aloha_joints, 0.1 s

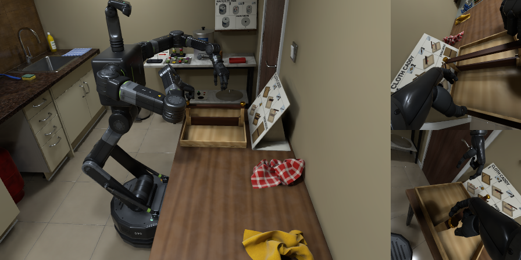R joints 76 19 -84 130 44 -90 73, 321 49 165, 0 1 -100, 84 54 0, 9, tips -3 31 124, 32 64 125, 6 44 70, -10 42 62, -22 41 56. L joints 96 57 -98 97 106 -51 -23, 499 215 189, 0 0 -100, -54 84 0, 69, tips 15 -5 125, 24 -89 125, 6 -89 125, -10 -41 66, -22 -39 60. Torso joints 330. Base. Camera 540 -1289 833, -11 84 -54, 99 11 -4
[1.675, 0.997, -1.705, 1.695, 1.845, -0.895, -0.393, 0.72, 0.015, -0.005, 0.125, 0.024, -0.089, 0.125, 0.006, -0.089, 0.125, -0.010, -0.041, 0.066, -0.022, -0.039, 0.060, 1.324, 0.331, -1.458, 2.269, 0.769, -1.567, 1.280, 0.09, -0.003, 0.031, 0.124, 0.032, 0.064, 0.125, 0.006, 0.044, 0.070, -0.010, 0.042, 0.062, -0.022, 0.041, 0.056, 0.330, 0.000, 0.000, 0.000]

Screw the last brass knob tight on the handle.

[1.675, 0.997, -1.705, 1.695, 1.845, -0.895, -0.393, 0.72, 0.015, -0.005, 0.125, 0.024, -0.089, 0.125, 0.006, -0.089, 0.125, -0.010, -0.041, 0.065, -0.021, -0.040, 0.059, 1.324, 0.331, -1.458, 2.269, 0.769, -1.567, 1.280, 0.00, 0.005, 0.042, 0.123, 0.027, 0.054, 0.123, 0.006, 0.044, 0.069, -0.010, 0.042, 0.063, -0.021, 0.041, 0.056, 0.330, 0.000, 0.000, 0.000]
